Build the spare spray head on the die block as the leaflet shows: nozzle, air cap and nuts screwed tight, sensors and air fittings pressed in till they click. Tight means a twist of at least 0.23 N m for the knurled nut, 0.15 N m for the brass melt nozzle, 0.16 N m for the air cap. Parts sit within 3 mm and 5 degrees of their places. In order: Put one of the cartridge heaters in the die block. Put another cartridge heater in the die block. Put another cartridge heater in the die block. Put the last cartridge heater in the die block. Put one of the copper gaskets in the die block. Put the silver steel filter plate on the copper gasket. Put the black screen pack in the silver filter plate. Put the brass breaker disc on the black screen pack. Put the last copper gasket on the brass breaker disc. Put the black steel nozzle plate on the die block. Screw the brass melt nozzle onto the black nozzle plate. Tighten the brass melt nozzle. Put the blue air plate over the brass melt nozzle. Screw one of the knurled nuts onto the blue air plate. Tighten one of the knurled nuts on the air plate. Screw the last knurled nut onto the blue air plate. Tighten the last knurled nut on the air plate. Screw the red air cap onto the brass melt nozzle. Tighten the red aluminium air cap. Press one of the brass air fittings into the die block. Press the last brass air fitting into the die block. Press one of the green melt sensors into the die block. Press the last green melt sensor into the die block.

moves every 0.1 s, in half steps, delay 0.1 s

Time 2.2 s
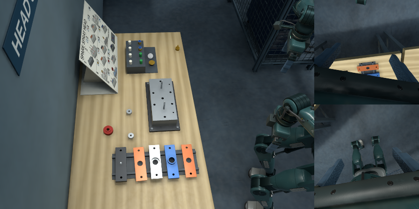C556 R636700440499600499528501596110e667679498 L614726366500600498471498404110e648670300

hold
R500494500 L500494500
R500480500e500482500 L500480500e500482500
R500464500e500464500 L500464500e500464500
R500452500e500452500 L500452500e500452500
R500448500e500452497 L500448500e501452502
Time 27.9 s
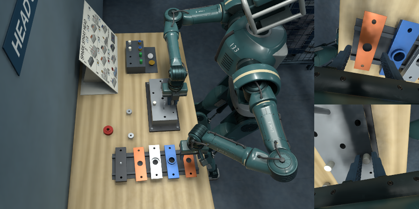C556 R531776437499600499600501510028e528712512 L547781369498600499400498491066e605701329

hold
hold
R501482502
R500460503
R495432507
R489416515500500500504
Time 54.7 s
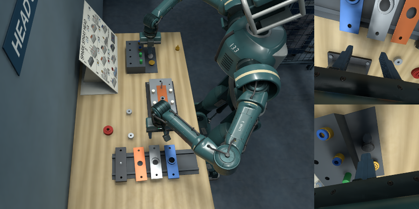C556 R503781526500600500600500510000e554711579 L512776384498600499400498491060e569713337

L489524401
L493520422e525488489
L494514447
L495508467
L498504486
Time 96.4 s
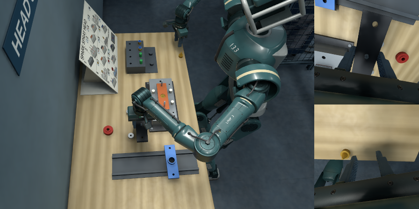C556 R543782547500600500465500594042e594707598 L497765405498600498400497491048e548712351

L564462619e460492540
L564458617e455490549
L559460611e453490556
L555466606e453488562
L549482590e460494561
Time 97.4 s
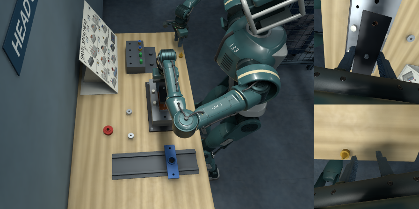C556 R543782547500600500465501594042e594707598 L518758444498600499400498491048e533711371

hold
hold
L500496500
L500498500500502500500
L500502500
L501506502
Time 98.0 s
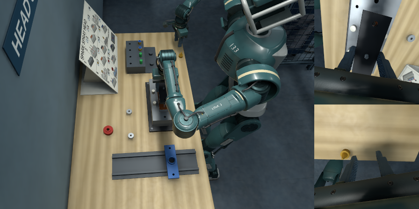C556 R543782547500600500465500594042e594707598 L518759444498600499400498492048e533712371

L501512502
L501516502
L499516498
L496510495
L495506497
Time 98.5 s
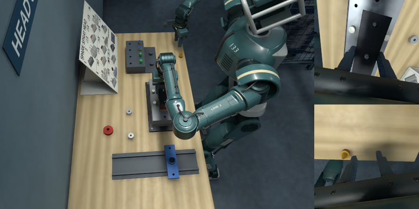C556 R543782547500600500465500594042e594707598 L518764444498600499400498492048e533714371

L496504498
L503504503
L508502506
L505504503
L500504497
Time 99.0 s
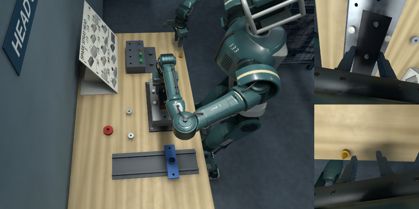C556 R543782547500600500465500594042e594707598 L519765444498600499400497491048e533715371

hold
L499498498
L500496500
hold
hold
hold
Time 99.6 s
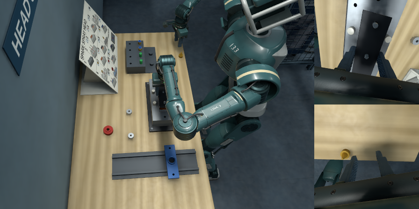C556 R543782547500600500465500594042e594707598 L518766444498600499400498492048e533715371

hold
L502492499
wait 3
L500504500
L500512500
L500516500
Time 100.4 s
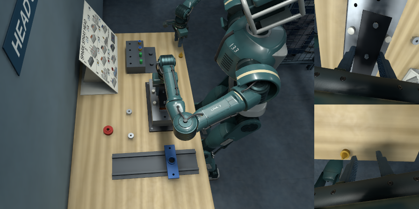C556 R543782547500600500465500594042e594707598 L519767444498600499400498492048e534716371

L500518500500500500515
hold
hold
hold
hold
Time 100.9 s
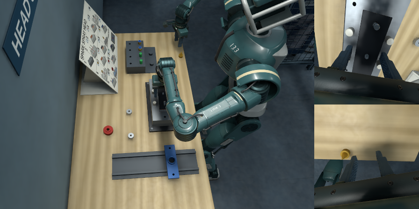C556 R543782547500600500465500594042e594707598 L518770444498600499400498492063e534717371

hold
hold
R507500481498490501500 L502484496
R513500460498478501500 L502466487
R518500447500470500500 L504460468
R517500446502466499500 L505468448500500500503
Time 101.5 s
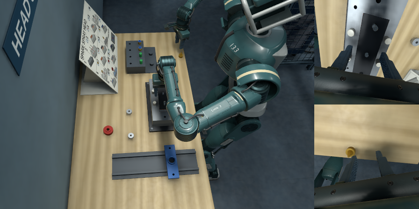C556 R545782540500600499453501588042e590708597 L519765441498600499400498492063e535715368

R515498453500474500500e460500490 L507484425
R511498464500484500500e468494493 L510502407
R504498480e480496496 L512518389500498500500
L513526378
R502500499 L515528373
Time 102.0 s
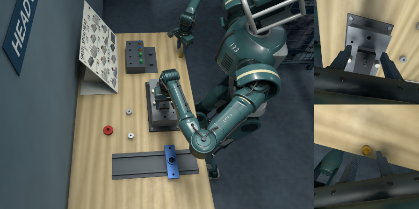C556 R547782532500600499442500581042e583707595 L521766416497600499400497491066e552713347

L515526376e604486428
L516526378e605482441
L517528376499498498500e603478451
L519530378
L515530386
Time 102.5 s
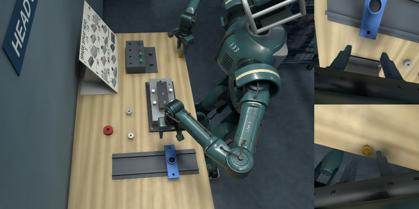C556 R547782532500600499442501581042e583708595 L526773384498600499401498490066e579709332

L513528404
L510526426
L505522451
L502518475
L499510490
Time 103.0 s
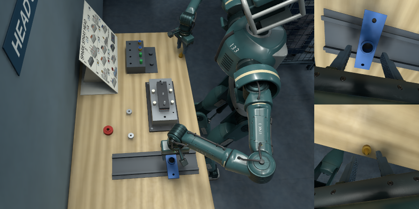C556 R547782532500600499442501581042e583707595 L528779366498600499401498490066e591707329

hold
hold
hold
R500516500
R500532500
R500540500
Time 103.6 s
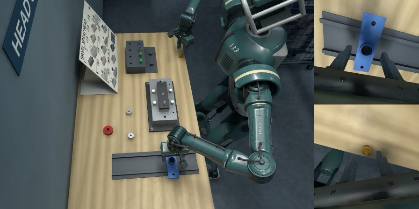C556 R547784532500600499442501581042e582708595 L528780366498600499401498490066e591707329

R500538500
R501536502
R501530502
R500518500
hold
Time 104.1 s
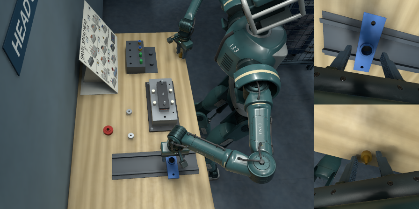C556 R547793533500600499442501581042e580711594 L528780366498600499401498490066e591707329

hold
R500500500500500500460
R500500500500500500460
R500500500500500500461
hold
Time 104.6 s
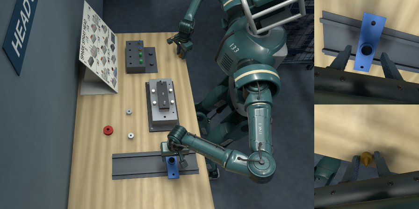C556 R547793533500600499442501581026e580711594 L528780366498600499401498490066e590707329

hold
hold
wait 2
R499482498
R499462496
R496448483
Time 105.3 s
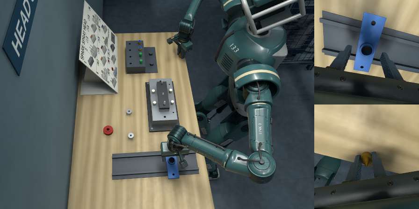C556 R547791532500600499442501581024e581710594 L528780366498600499401498490066e590707329

R489444462500496500500
R477446430500490500500
R467450404500484500500
R464456388500480500500e372488423
R464460385500480500500e380482413
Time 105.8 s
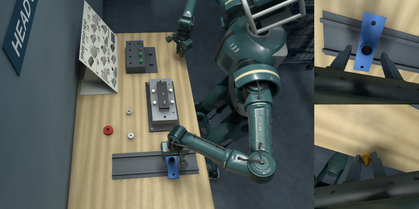C556 R542777516500600500436500576024e560708584 L528780366498600499401498490066e590707330

R463460384498480501500e392482403
R461460385498478501500e407482398
R461460388500478500500
R464462388500478500500
R464464388498480501500
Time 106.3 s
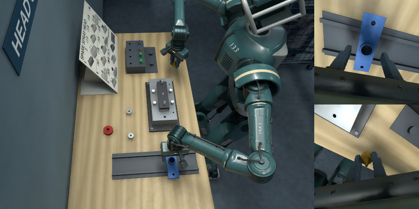C556 R532767486500600500422500563024e536703557 L528780366498600499401498490066e590707330

R461464388498480501500
R458464388497478500500
R457466389500478500500
R461478396498482501500
R467494410498486501500
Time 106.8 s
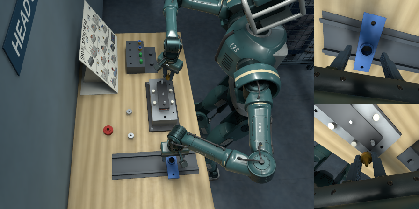C556 R522758457501600500412500547024e528700529 L528780366498600499401498490066e590707330

R478518437498490501500
R486532462
R493534482
R498524494
hold
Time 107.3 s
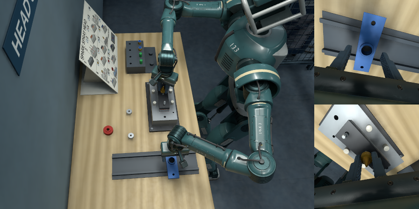C556 R517763445500600500409500542024e527703519 L528780366498600499401498490066e590707330

R498504501
hold
hold
R501500502
R503502503
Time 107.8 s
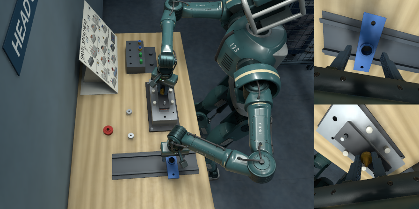C556 R517764445500600499409500542024e527704519 L528780366498600499401498490066e590707330

R503504503
R503504503
R503504500
R502508499
R502512499
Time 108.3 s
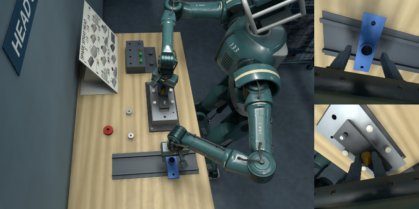C556 R518765445500600499409500542024e527704519 L528780366498600499401498490066e590707330

R500512500
hold
R500502500
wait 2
R502502499500546500500
R502502499500592500500
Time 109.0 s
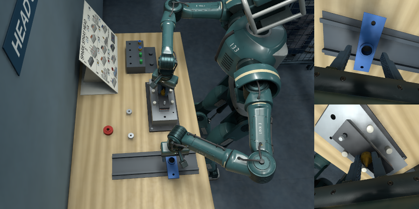C556 R518767445500600499410500544024e527705519 L528780366498600499401498490066e590707330

R503502500500614500500
R501502502500618500500e498494501
R503502500500620500500
R502502499500618500500
R502502499500618500500
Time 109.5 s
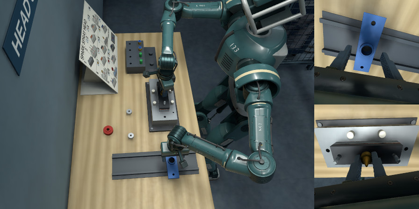C556 R519767445499600500491500600024e527704519 L528780366498600499401498490066e590707330

R502502499500618500500
R502502499499618498500
R502502499499616498500
R502502499500618500500
R502502499500618500500
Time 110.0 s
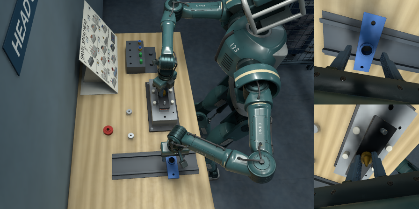C556 R519767445499600500582500557024e527704519 L528780366498600499401498490066e590707330

R500502500500616500500
R500502500500618500500
R500502500500618500500
R500500500500618500500
R500500500500618500500
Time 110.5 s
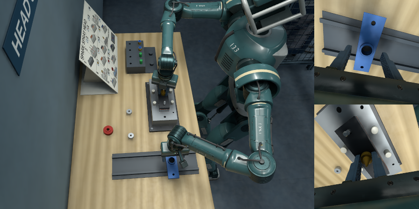C556 R519767444500600501590501456024e527704519 L528780366498600499401498490066e590707330

R501500502500616500500
R501500502500618500500
R501500502500618500500e500492497
R500500500500618500500
R500500500500618500500
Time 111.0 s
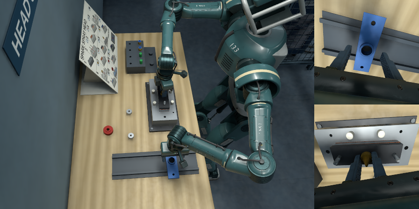C556 R519767444500600500506500400024e527703519 L528780366498600499401498490066e590707330

R501500502500618500500
R501500502500618500500
R501500502500618500500
R501500502500610500500
R501500502500570500500
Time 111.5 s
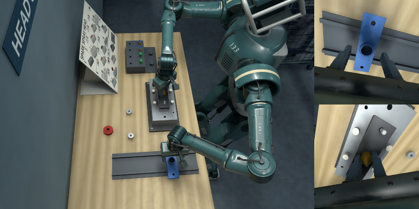C556 R518767444501600500416500445024e527703519 L528780366498600499401498490066e590707330

R500500500500528500500
hold
hold
R501500502500498500514
R501500502500498500509
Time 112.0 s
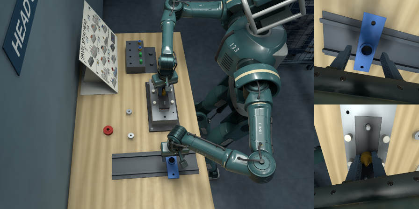C556 R518767444501600500406500465024e527703519 L528780366498600499401498490066e590707330

R500500500
hold
R499500498500492500500
R500500500500452500500
R500500500500406500500
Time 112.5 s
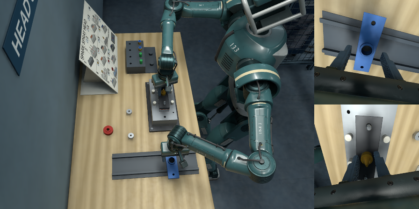C556 R518767444501600500409501459033e527703519 L528780366498600499401498490066e590707330

R499500498500380500500
R499500498500376500500
R499500498500374500500
R500500500500374500500
R500500500500376500500
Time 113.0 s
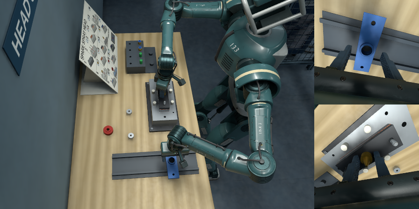C556 R518767444501600500492501400033e527704519 L528780366498600499401498490066e590707330

R502500499500376500500
R502500499500376500500
R502500499500374500500
R500500500500374500500
R500500500500376500500
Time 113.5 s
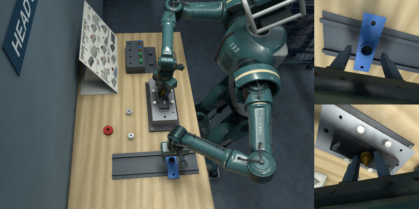C556 R519767444500600501586501449033e527704518 L528780366498600499401498490066e590707330

R500500500500376500500
R502500499499376498500
R502500499499376498500
R500500500500376500500
R500500503500376500500
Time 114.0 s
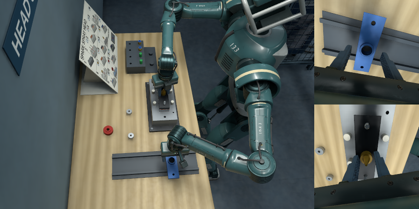C556 R520767445500600500584500555033e527704518 L528780366498600499401498490066e590707330

R500500503500376500500
R500500503500374500500
R500500500500374500500
R500500500500376500500
R500500500500384500467
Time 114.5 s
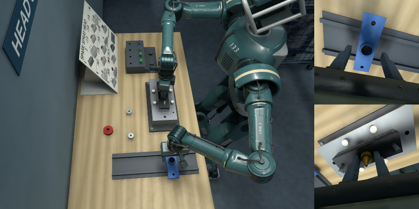C556 R519767445500600500487500599033e527705519 L528780366498600499401498490066e590707330

R500500500500426500500
R500500500500470500500
hold
R500500500500508500500
R500500500500550500500
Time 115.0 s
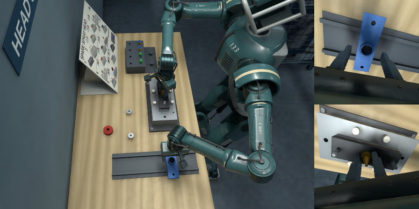C556 R518767445500600499446500584024e527705519 L528780366498600499401498490066e590707330

R500500497500596500500
R500500497500620500500
R502500499500624500500
R502500499500624500500
R502500499500624500500
